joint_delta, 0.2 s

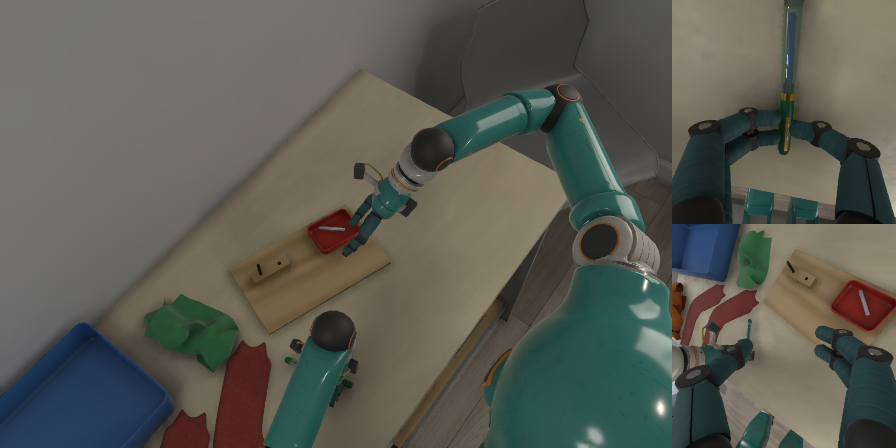R joints 75 78 -32 126 -95 69 -31, 500 -150 952, 39 46 -80, 21 -89 -40, 69, tips 0 -44 145, 12 42 147, -12 43 147. L joints 86 43 -60 112 -109 98 -1, 432 60 775, 2 0 -100, 9 -100 0, 7, tips 0 14 129, 12 -11 130, -12 -11 130. Torso joints 390. Base. Camera 182 417 2010, 29 -46 -84, -88 -48 -4

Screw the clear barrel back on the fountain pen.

R500500500500500500500501t500500500i500500500m500500500 L494498495494491493496493t500488492i500510494m500510494 B500500500
